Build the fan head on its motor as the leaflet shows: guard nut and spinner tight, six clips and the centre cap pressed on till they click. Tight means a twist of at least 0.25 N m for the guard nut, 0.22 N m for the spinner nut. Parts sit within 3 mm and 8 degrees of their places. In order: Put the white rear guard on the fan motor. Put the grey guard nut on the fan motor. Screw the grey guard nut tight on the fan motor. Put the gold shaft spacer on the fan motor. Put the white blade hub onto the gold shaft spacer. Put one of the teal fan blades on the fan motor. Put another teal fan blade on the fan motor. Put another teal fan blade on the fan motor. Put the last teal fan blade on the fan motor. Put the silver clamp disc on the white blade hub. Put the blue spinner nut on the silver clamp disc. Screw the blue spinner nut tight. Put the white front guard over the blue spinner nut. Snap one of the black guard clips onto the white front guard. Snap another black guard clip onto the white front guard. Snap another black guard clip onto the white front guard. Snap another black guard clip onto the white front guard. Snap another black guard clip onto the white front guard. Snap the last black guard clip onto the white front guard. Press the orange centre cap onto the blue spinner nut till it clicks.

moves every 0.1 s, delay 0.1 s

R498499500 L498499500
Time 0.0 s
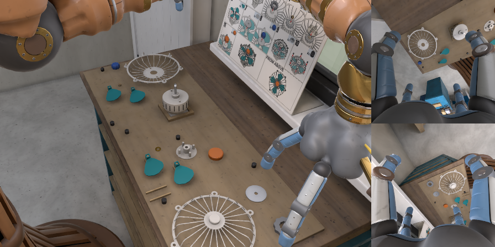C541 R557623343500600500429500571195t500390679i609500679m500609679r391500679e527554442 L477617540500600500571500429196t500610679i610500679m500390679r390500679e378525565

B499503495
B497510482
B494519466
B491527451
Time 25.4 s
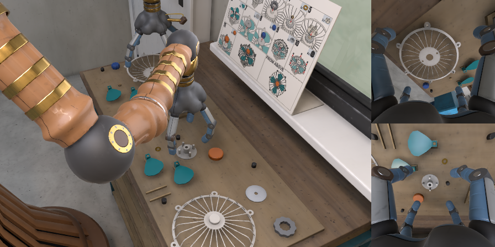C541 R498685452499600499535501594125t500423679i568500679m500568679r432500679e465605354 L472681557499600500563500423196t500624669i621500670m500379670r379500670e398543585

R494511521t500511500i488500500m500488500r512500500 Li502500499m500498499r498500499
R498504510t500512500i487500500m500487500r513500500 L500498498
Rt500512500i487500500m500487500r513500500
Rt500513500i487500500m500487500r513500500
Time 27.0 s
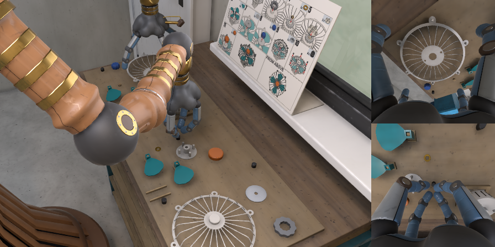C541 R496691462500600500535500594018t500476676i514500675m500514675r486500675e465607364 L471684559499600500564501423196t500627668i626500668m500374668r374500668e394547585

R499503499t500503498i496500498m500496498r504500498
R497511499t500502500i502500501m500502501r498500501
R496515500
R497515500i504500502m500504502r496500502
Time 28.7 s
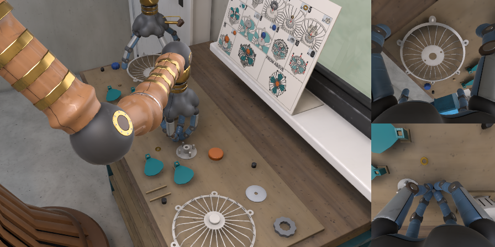C541 R495698463499600500534500594009t500486680i518499680m500515680r486500680e463608365 L471684559499600500564501423196t500627668i626500668m500374668r374500668e394547585

Rt500506497i494501497m499493497r506500497
R502503497i493501495m500491497r509500496
R502499498
R501495498
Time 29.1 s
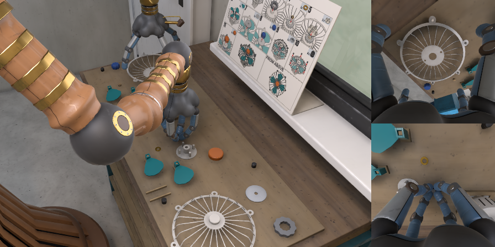C541 R495698463499600500535500594009t500486679i516500680m500515680r486500680e463608365 L471684559499600500564501423196t500627668i626500668m500374668r374500668e395547585

R499491498i494500497e506496500
R498489498m499491495
hold
R499497499
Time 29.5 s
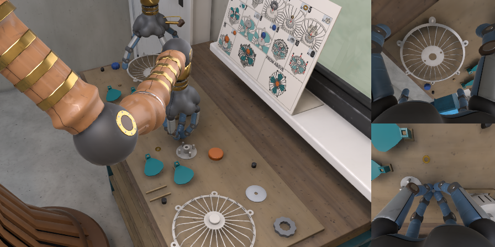C541 R496695462500600500535500594009t500486680i516499680m500515681r486500680e464608364 L471684559499600500564501423196t500627668i626500668m500374668r374500668e394547585

hold
hold
R487498497
R473497494500501500500i495501497m500490495
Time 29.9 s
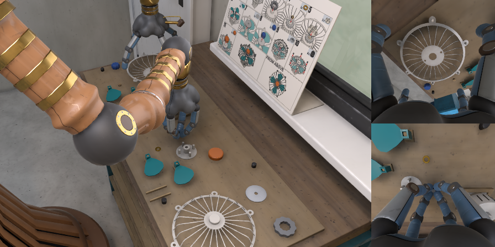C541 R495694462500600500535500594009t500486680i516499680m500515680r486500680e465607364 L471684559499600500564501423196t500627668i626500668m500374668r374500668e394547585

R463497491
R458497489500502500500
R455500488e483508486
R457503488499502500500e486506488
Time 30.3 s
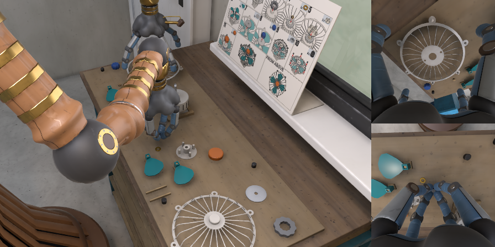C541 R478693459500600500537499593009t500486680i516499680m501515680r487500680e457612358 L471684559499600500564501423196t500627668i626500668m500374668r374500668e394547585

R466506491
R476508494
R487509497500500501500
R495510499
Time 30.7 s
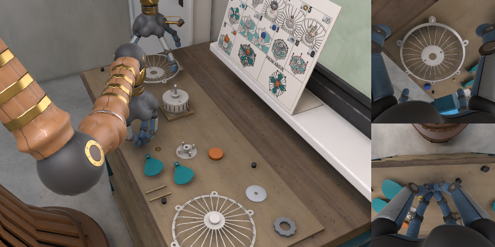C541 R465696456501600500538500592009t500486680i516499680m501515680r487500680e451614353 L471684559499600500564501423196t500627668i626500668m500374668r374500668e394547585

R499506499
hold
hold
Rt500503499i497500499m500495498r503500499 L499509500
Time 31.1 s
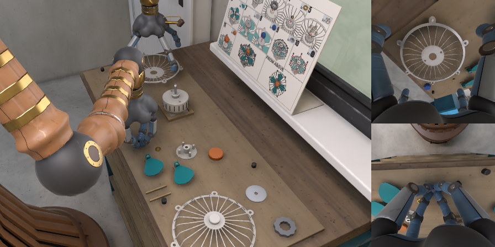C541 R464698456500600500538500592009t500486680i516499680m501515680r487500680e450614354 L471684559499600500564501423196t500627668i626500668m500374668r374500668e394547585

Rt500499500i499500500m500499500r501500500 L498518501500500499500
Ri501500500m500501500r499500500 L498521500
Rt500498500i502500500m500502500r498500500 L499520500
Rt500498500i503500500m500503500r497500500 L500516500
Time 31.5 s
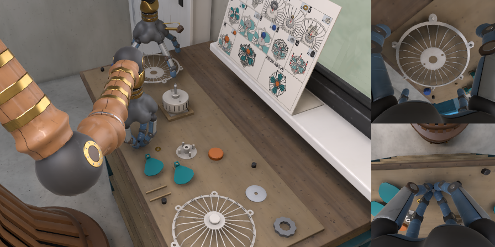C541 R464698456500600500538500592011t500485680i517499680m501515680r486500680e450614354 L470690559500600500564500423196t500627668i626500668m500374668r374500668e395552584

R500500499t500497500i503500500m500504500r496500500 L499512499
R500496499t500491499i509501499m500509499r489500499 L499506499
R500490499t500489499i509501499m500510499r488500499
R500486499t500493499i505501499m500507499r492500499
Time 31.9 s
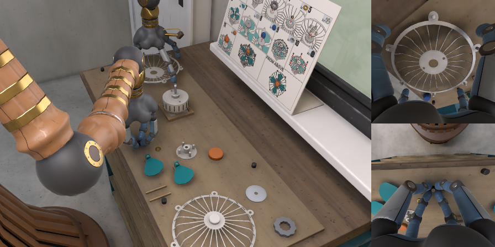C541 R464697456500600500538500592021t500479679i522500679m501520679r480500679e450614354 L470696560500600500564500423196t500627668i626500668m500374668r374500668e396556582

R500485499t500498500i501500500m500503500r497500500
R500491498t500501500
R499497499m500499500r501500500
Rt500501500
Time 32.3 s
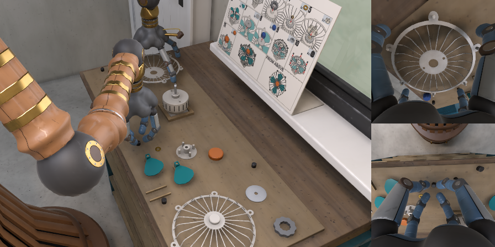C541 R465692456500600500538500592030t500475679i525500679m501525679r475500679e451614353 L470696560500600500564500423196t500627668i626500668m500374668r374500668e396556582

hold
R501498498t500497500i503500500m499503500r497500500 Lt500496503i498500502m500502502r502500502
R508494492t500491500i509500500m499509500r491500500 L500499498t500490507i492500506m500508506r508500506
R518489484t500486500i514500500m500514500r486500500 L500500498t500487508i488500508m500512508r512500508
R533488474t500484500i517500500m500517500r483500500 L500500498t500489507i487500508m500513508r513500508
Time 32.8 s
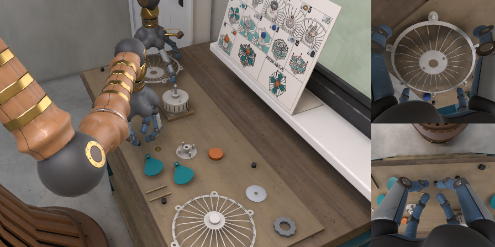C541 R467691454500600500538500592039t500470679i529500679m500529678r471500678e452613352 L471696559500600500564500423196t500620673i623500671m500377671r377500671e396556582

R544490465 L500499498t500491504i487500506m500513506r513500506
R550492460 Lt500499500i488500504m500512504r512500504
R551495459500499500500 Lt500503498i498500501m500502501r502500501
R550496459 Lt500499500i492500503m500507503r507500503
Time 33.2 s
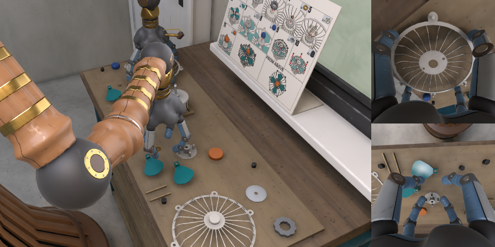C541 R487687439500600500538500593067t500457679i543500679m500543679r457500679e457606341 L471697559500600500564500423196t500614676i613500676m500388677r387500676e396556581

R551496460 L499498499t500492502i486499505m500512504r513499505
R552497460500499500500 L499492500i483499505m500516505r516499505
R553497460 L498486500
R552497461 L499481500i484500505
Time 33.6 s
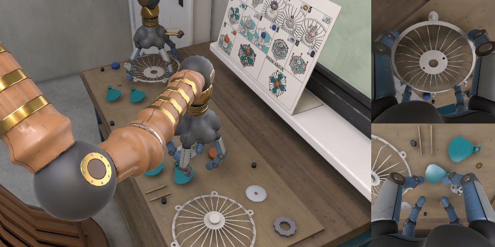C541 R510686421500600500536500593068t500456679i544500679m500544679r456500679e461598331 L471695559500600501564500423196t500614676i613500677m500389677r388500677e396555582

R551498461 L499481500
R551499461e515482496 L499488499
R550501460500499499500e517482498 Lm500514504
R550502459 L499499500
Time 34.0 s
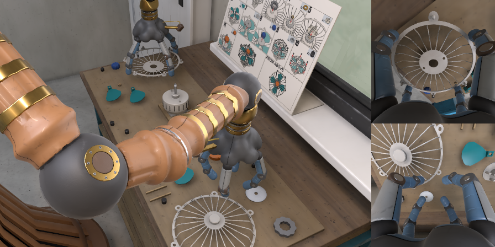C541 R533685403499600500536500593068t500456679i544500679m500544679r456500679e466591326 L471689559500600500564500423196t500614675i613501677m500389677r388500677e395550584

R550503459
R548503461
R543505465499499499500
R531508473e516491514
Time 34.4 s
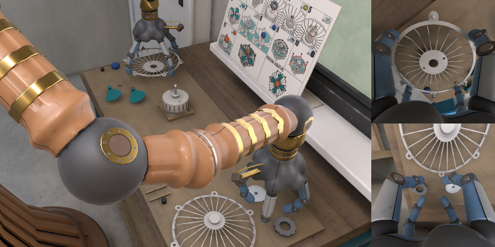C541 R554688386499600500535500594068t500456679i544500679m500544679r456500679e472585327 L471689559500600500564500423196t500614675i613501677m500389677r388501677e395550584

R519509483
R509506492
hold
hold
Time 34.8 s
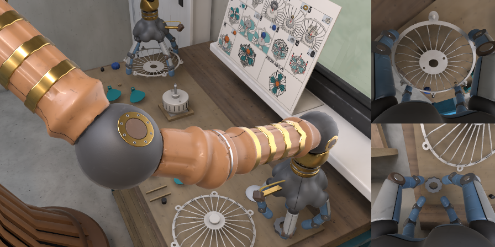C541 R563691379499600500534500594068t500456679i544500679m500544679r456500679e477583332 L471689559500600500564500423196t500614675i613501677m500389677r388501677e395550584

hold
hold
hold
hold
R498499501
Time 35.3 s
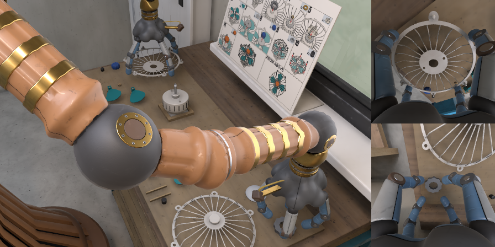C541 R562691379500600499534501594068t500456679i544500679m500544679r456500679e477583331 L471689559500600500564500423196t500614675i613501677m500389677r388501677e395550584

Lt500492503m500512504r515500505
hold
hold
L500487496
L502474489
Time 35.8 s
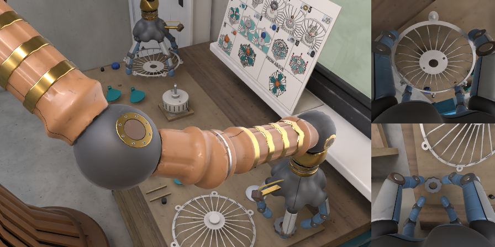C541 R562691379500600499534501594068t500456679i544500679m500544679r456500679e477583331 L471689559500600500564500423196t500614675i613501677m500389677r388501677e395550584

L507466474
L513464458
R499499500 L518468447500500501500
L521474442
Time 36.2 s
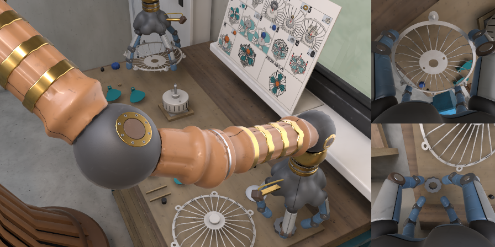C541 R562691379500600499534501594068t500456679i544500679m500544679r456500679e477583331 L474676548501600501564500423196t500614676i613501677m500389677r388501677e398542585

L522480440
L523484442
L522487442
L521490442e535509469
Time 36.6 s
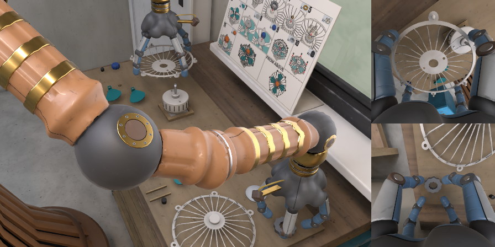C541 R562691379500600499534501594068t500456679i544500679m500544679r456500679e477583331 L484666522500600501564501423196t500614676i613501677m500389677r388501677e414539575

L517496451500501500500
L513503464
L507513481
L502522494
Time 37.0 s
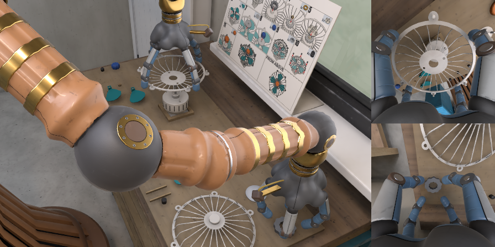C541 R562691379500600500534500594068t500456679i544500679m500544679r456500679e477583331 L492665501499600501564502423196t500614676i613500677m500389677r388501677e427542563

L499525501
L498523502
L498513501
hold
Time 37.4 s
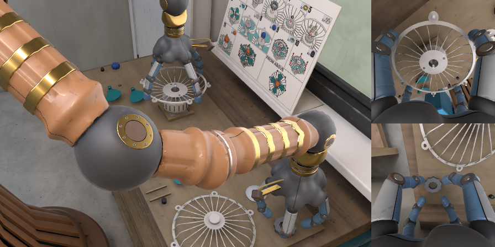C541 R562691379500600499534501594068t500456679i544500679m500544679r456500679e477583331 L493675499499600501564501423196t500614676i613500677m500389677r388501677e428549559

hold
L499499501
R499500501
R500507501 L499500502
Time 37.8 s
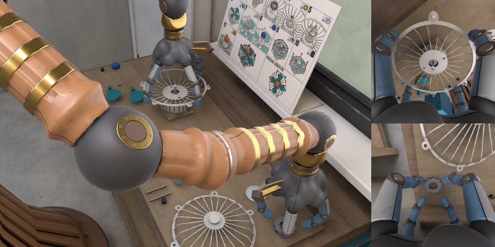C541 R562691379500600500534500594068t500456679i544500679m500544679r456500679e476583331 L493677499499600501564501423196t500614676i613500677m500389677r388501677e428550559

R500514501 L498501502500500499500
R499515501 L498504501
R498511500 L498506501
R498506500 L498508501
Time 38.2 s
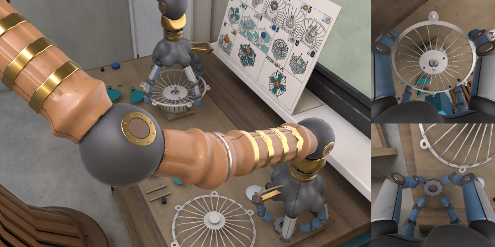C541 R563697379500600500534501594068t500456679i544500679m500544679r456500679e477585335 L493678500500600501564501423196t500614676i613500677m500389677r388501677e428551559

L498508501
L498505501t500491503i485501505m501511503
hold
hold
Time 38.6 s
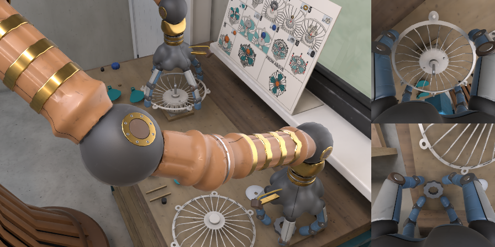C541 R563698379500600500534500594068t500456679i544500679m500544679r456500679e477586336 L493681499500600501564501423196t500614675i613501677m500389677r388501677e428553558

hold
hold
hold
R499497501
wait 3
R498499500t500506500i495500500m500495500r505500500 Lt500495502i492500503m500505502r507500503
R498500500t500512500i489500500m500490500r510500500 L499499501t500499500i500500501m500500501r500500501
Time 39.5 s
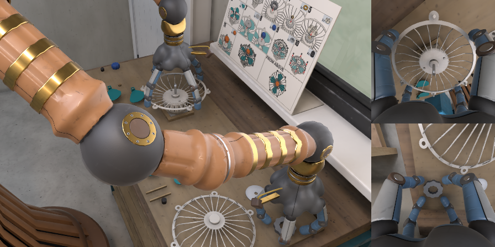C541 R563698379500600500534500594068t500456679i544500679m500544679r456500679e477585336 L493681500500600501564501423196t500615675i613501677m500390677r388501677e428553558

Rt500512500i488500500m500489500r511500500 Lt500501499i501500499m500499500r499500499
Rt500506500i489500500m500489500r512500500 Lt500502499i502500499m500499500r499500499
Rt500501499i499500500m500501500r500501500 Lt500502499i502500498m500498500r499500498
Rt500505498i496500498m500495498r504500498 L498498500t500502498i503500498m500497499r498500498
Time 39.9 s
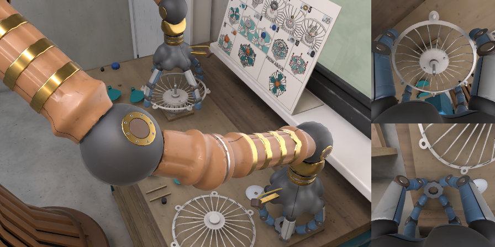C541 R563698379500600500534500594051t500466680i535500680m500537680r464500680e477586336 L493681500500600501564501423196t500617674i614501676m500388677r385501676e428553558

Rt500508496i491500495m500491495r508500495 L499493500t500507495i509499494m500489494r491499494
Rt500508497m500490496r509500496 L499488500t500511492i515499490m500485489r485499490
Rm500490496 L498480500t500509494i512499492r489499492
R498497501 L498475500i506499496m500493494r494499496
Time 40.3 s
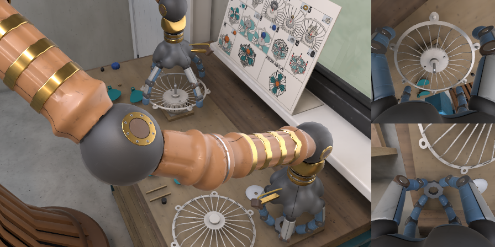C541 R563698379500600500534500594050t500467679i535500679m500536679r465500678e477586336 L493678500500600501564501423196t500623669i622501671m500379673r378501671e428551559

R498491501 L499475500t500501500
R499485500 L499481499
R499481499 L499489499
R498481500e504491495
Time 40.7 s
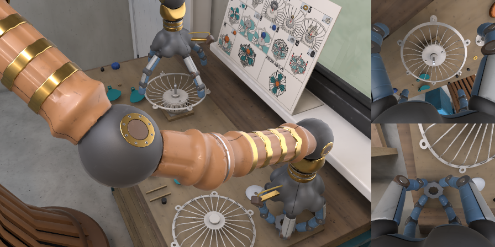C541 R563695379500600499534501594050t500467679i535500679m500536679r465500679e477585334 L493669500501600501564500423196t500628667i628500667m500372667r372500667e427544561

R498488500 L498499500
hold
hold
hold
